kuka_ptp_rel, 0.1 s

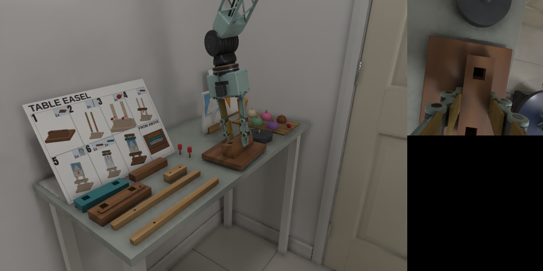R joints 20 52 91 -6 48 71, 769 -291 67, -21 -1 -98, -98 -7 21, 43. Torso joints 155. Camera 254 526 486, 59 -71 -39, -78 -63 -2

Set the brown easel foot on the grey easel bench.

PTP_REL {A1 0.02, A2 0.15, A3 -0.07, A4 -0.01, A5 -0.07, A6 -0.01}
GRIP(33.7)
